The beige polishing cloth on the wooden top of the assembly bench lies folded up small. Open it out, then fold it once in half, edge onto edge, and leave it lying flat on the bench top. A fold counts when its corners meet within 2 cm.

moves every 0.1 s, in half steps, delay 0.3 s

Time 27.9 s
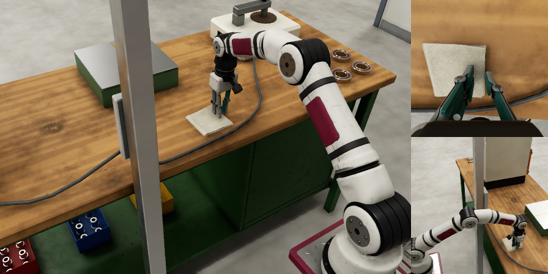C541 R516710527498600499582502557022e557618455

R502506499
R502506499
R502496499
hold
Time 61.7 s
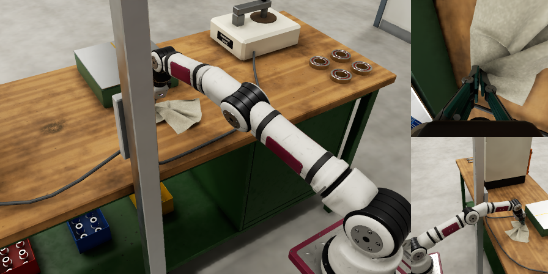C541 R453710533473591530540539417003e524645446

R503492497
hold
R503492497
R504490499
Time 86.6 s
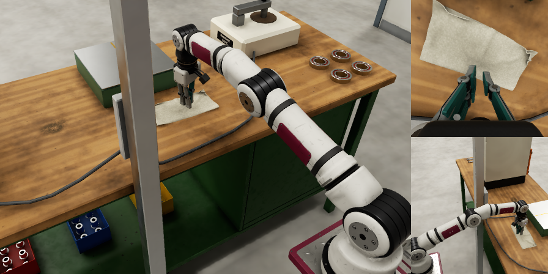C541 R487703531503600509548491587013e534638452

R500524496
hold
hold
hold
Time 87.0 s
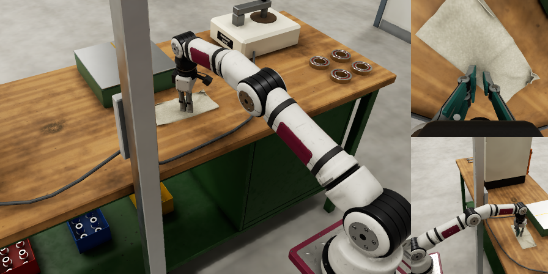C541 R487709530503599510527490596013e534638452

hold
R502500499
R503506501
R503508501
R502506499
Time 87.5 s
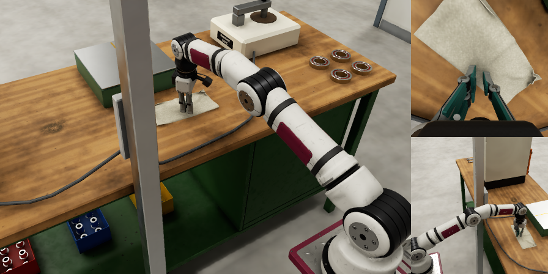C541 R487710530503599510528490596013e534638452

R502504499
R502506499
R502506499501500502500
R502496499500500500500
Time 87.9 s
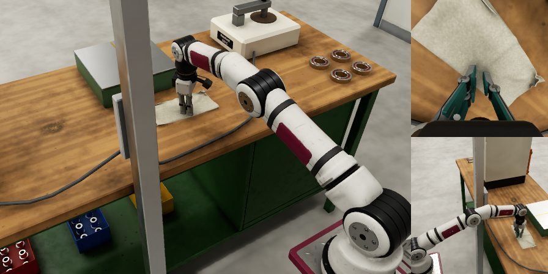C541 R487712531503599510528490596013e534639452

hold
hold
hold
hold
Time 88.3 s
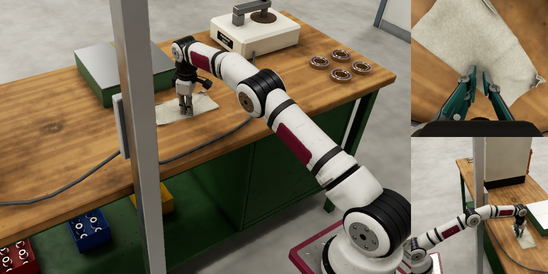C541 R487712531503599509528490596013e534639452

hold
R502498499501500502500
R502500499
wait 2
R512502480
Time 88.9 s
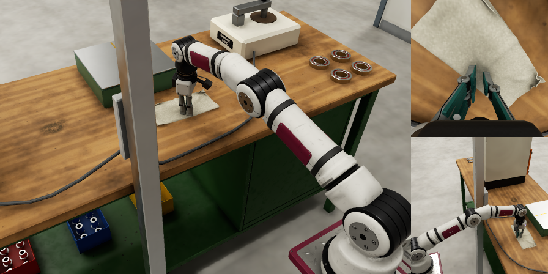C541 R487712531503599510528490596013e534638452

R524502463
R529502454500498500500
R529502454
R528502452497498499500
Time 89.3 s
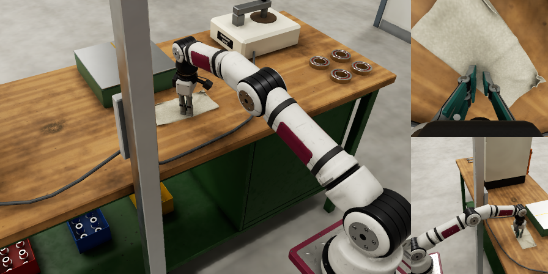C541 R488712528502599510528490596013e535630449

R528502452497498499500
R528502452
R527504455499498498500
R528504457
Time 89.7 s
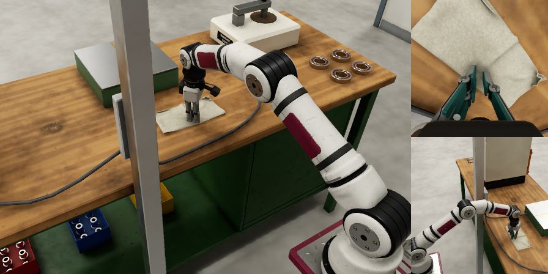C541 R495712518502600509526490596013e537618442

R525504460497498499500
R518504474
hold
hold
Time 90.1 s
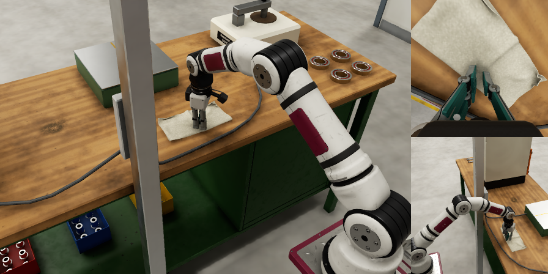C541 R500712509502600509525491596013e540609437

hold
R511482517498500501494
R522464539494500502500
R531468561493502503500
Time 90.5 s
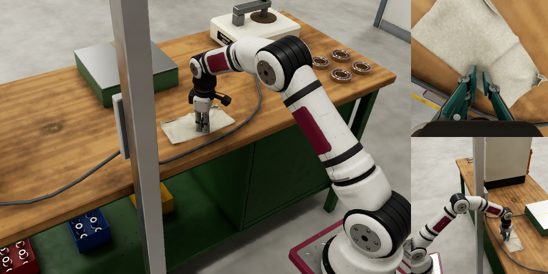C541 R501712508502600508525492597013e540608436

R533488568492502501500
R533500568492502501500
R529504557493500503500
R521516541496500501500
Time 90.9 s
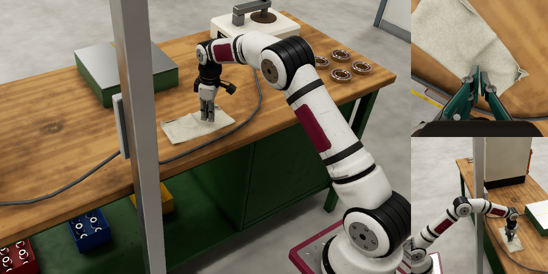C541 R507707522501600502526497597003e544614445

R512524525
R505516513
hold
R502496499
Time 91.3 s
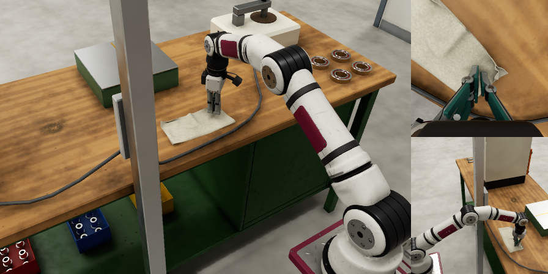C541 R511712530501600499526500596003e547624453

hold
R502496499
R502496506
R504498511
R505498513
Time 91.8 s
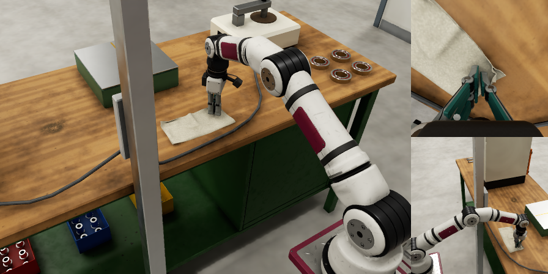C541 R511712530501600500526500596003e547625454

R505498513
R503498514
R503496514
R505496513
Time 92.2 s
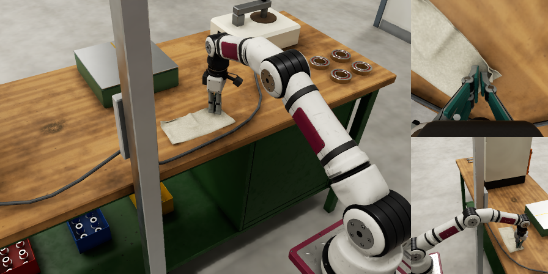C541 R512712533501600500526500596003e547628456

R505496513
R505496513
R505498513
hold
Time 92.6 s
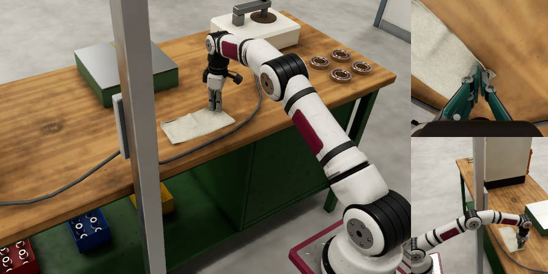C541 R512712536501600500526500597003e547631458

R501496502
hold
hold
R502482499
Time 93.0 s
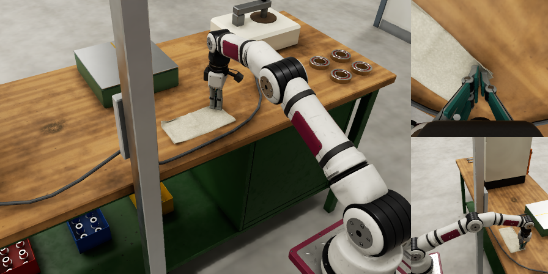C541 R512712538501600500526500596003e548634459

R501468497
R496468489
R492478480
R494486485
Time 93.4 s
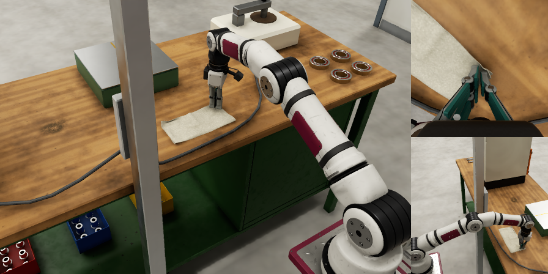C541 R512709538501600500526500596003e548633459

hold
hold
hold
R502510495
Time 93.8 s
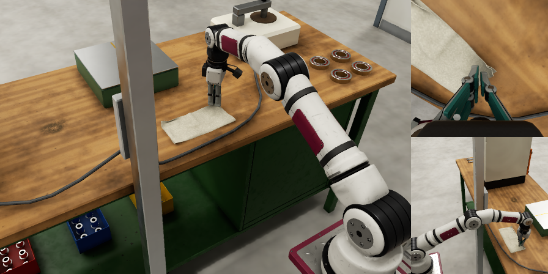C541 R511706536501600500526500596003e547630457

R502522493
R502524499
R505518507
R507508512
R507500517
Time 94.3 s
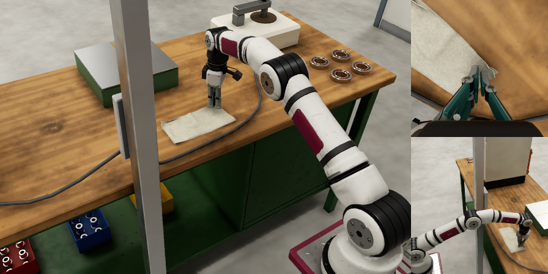C541 R511710535501600500526500596003e547630457

R506498521
R506496521
R505496519
R507498517
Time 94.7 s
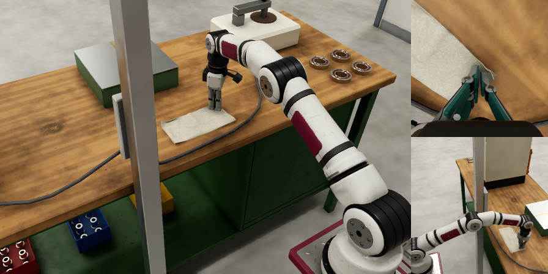C541 R512712539501600500526500596003e548636460

R506500509
R503502503
hold
hold
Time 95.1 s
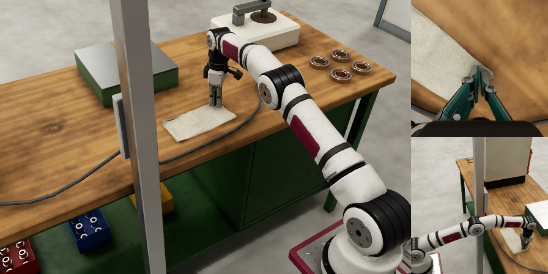C541 R513712543501600500526500596003e548642463

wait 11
R501498497
R502482495
R501466491
R497462482
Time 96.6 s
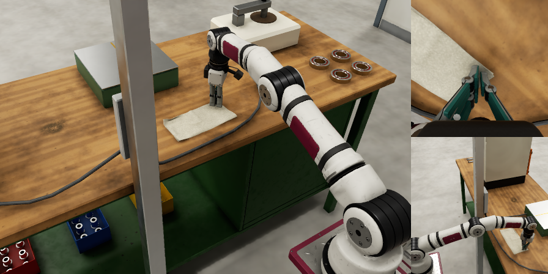C541 R513712543501600500526500596003e548642463

R496470474
R499480481
hold
hold
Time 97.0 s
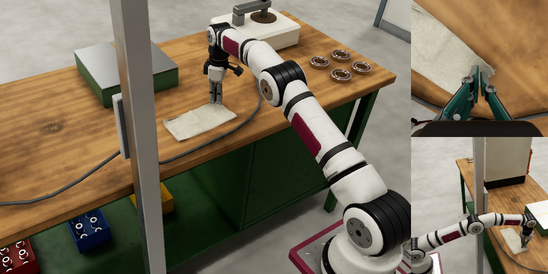C541 R512706539501600500526500596003e548634460

hold
R478496477503474501500
R456494453505448502500
R446492444505440502500
R448494445504440500500
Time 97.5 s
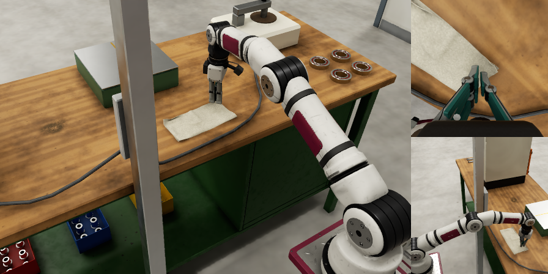C541 R512706538501600500524500597003e547631458

R446494446504440500500
R446494446505440502500
R449496447505440502500
R447500448504440500500
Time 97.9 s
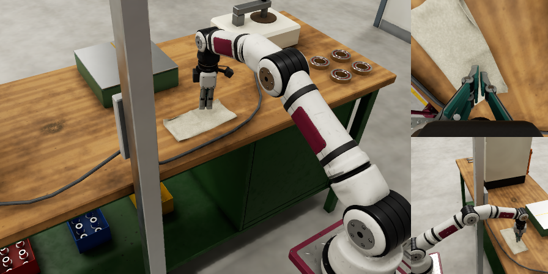C541 R499705526499600503478496598003e544621450

R447508452503450501500
R448516456503462503500
R456518464503474503500
R466516473501480502500
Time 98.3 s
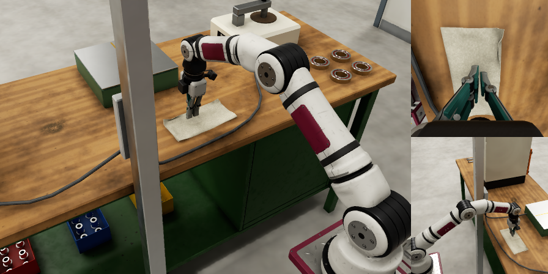C541 R486706514496600505435493576003e541617445

R481510486
hold
R502496499501500502500
hold
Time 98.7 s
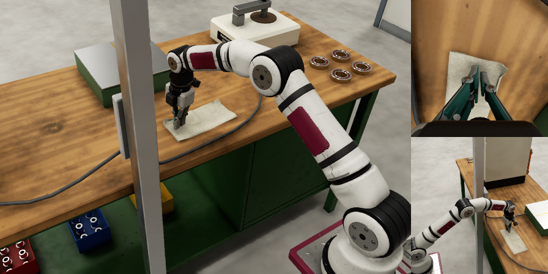C541 R478710508494600505424492565003e538618444

hold
hold
hold
hold
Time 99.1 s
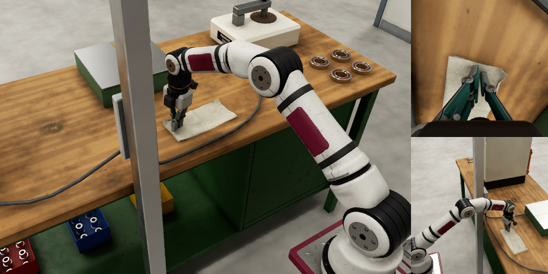C541 R478710508493600506424491564003e538618444

R504496500
hold
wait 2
R501498502500510500500
R500500504499522498500
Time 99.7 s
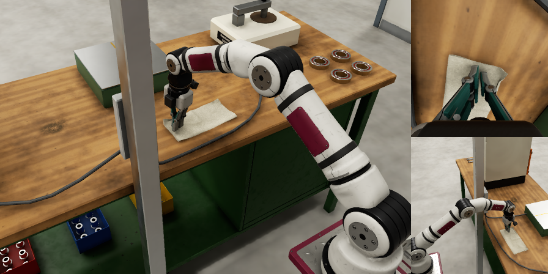C541 R478710508493600506424491565003e539618444

R498500505499526498500
R498500507500524500500
R495500510500516500500
R491500514
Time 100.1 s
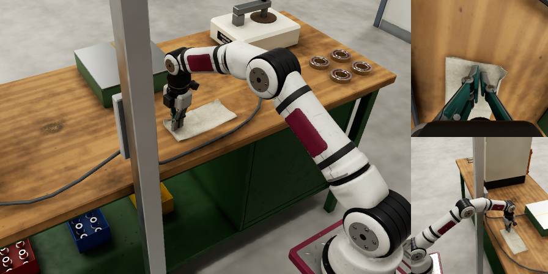C541 R478711509495600506435492575003e537620443

R490500517
R491498516
R491496514
R490496513
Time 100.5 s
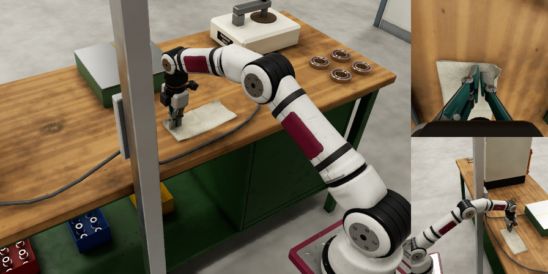C541 R476712512495600506439492579003e535624445

R491496514
R491496514
R491496514
R491496514
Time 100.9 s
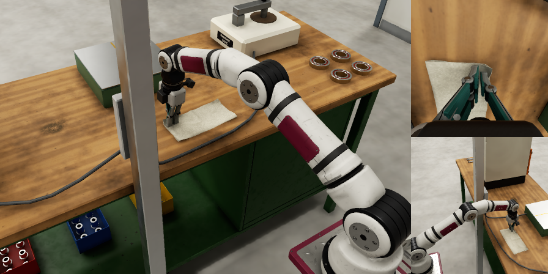C541 R473712515495600506438492578003e533630447

R491496514
R492498512
R497500508
R501502502
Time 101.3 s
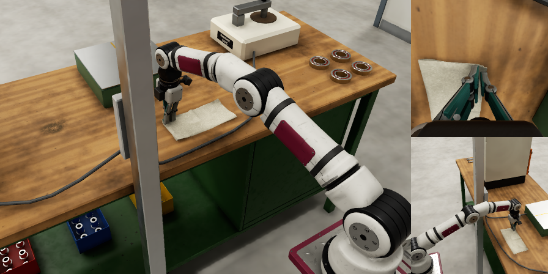C541 R470712519495600506438492578003e531638449

hold
hold
R502500499
hold
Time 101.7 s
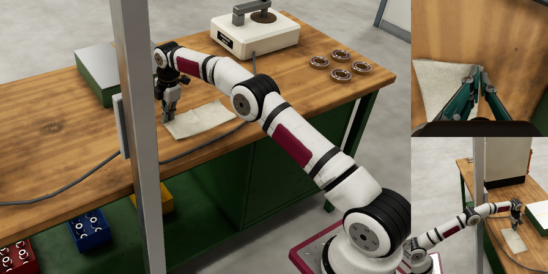C541 R470712520495600507438492578003e530641450

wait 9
R504496499
R507480495
R514464492503498501500
R525462488503492501500
R538474481501490502500
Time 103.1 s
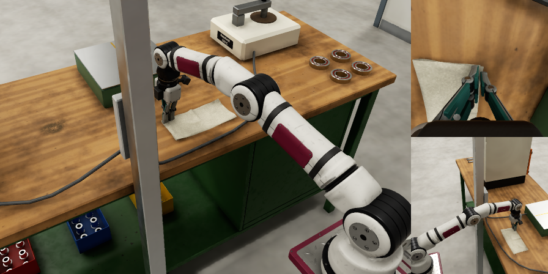C541 R470710519495600507438492578003e531639450

R542480477501488502500
R541482478501488502500
R525488486
R509494494500498500500
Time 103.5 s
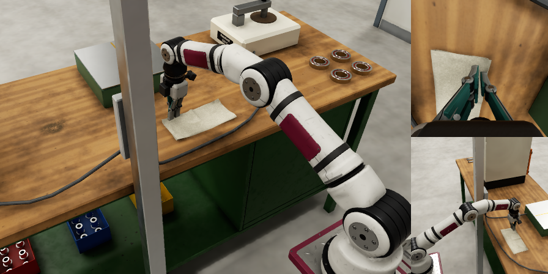C541 R477706516493599508433490574003e537623446

R504496499
hold
R507494502500500500510
R533496513503494501500
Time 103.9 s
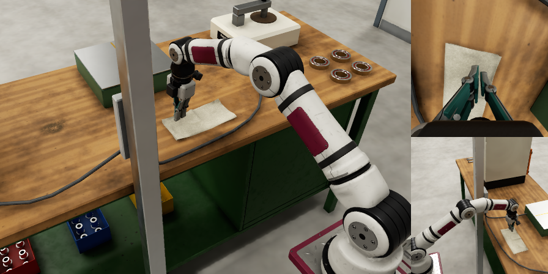C541 R480705514493599508431490572003e539619445

R563496524503488503500
R571498528503488503500
R559502524503490503500
R543514517501492502500
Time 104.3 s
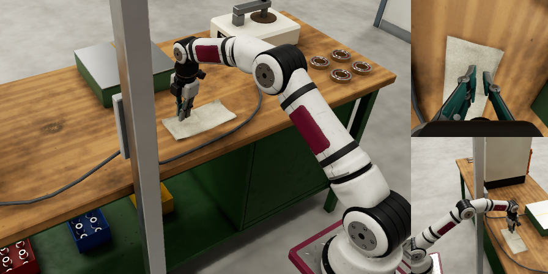C541 R489704518491599509427488567013e544616446

R528520511
R514516503
hold
hold
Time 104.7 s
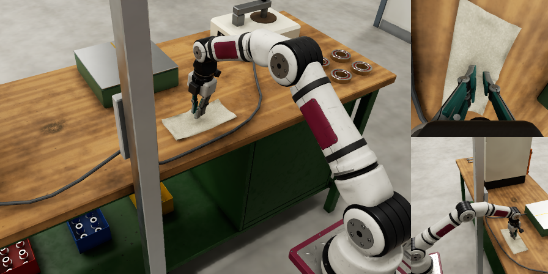C541 R497708522490599509424486564013e550614449

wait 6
R501498497
R501502497
R500504500
R502506499
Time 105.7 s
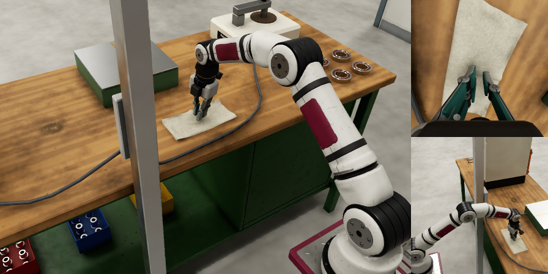C541 R497709522490599509424486564013e550614449

R502506499
R502506499
R502506499
R502506499
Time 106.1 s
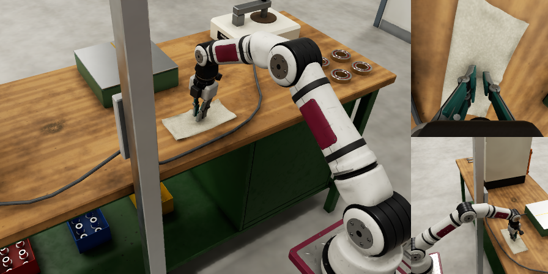C541 R497711522490599509424486564013e550615449

R502506499
R502496499
hold
hold
